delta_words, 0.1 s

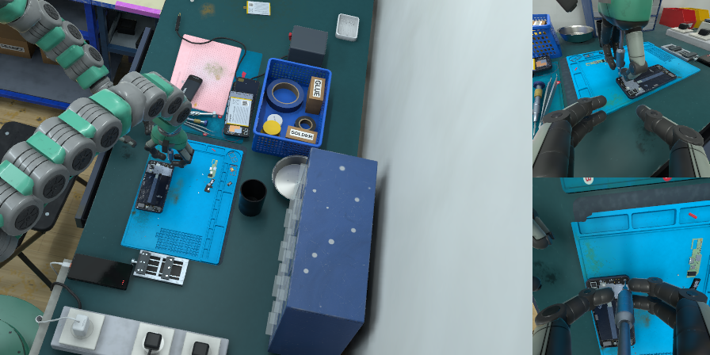R -74 1491 975, 0 100 0, 98 0 -20, 17, tips 0 -17 130, 12 16 131, -12 17 130. L -158 1479 1041, 66 52 -55, -64 0 -77, 40, tips 0 29 145, 12 -28 146, -12 -28 147. Camera 1531, 11 84 53, 99 -13 0

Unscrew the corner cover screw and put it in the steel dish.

R right 1 down 4 away 2 cw 19 open 1t500500500i500500500m500501500 L right 0 open 1t500500500i500500500m500500500
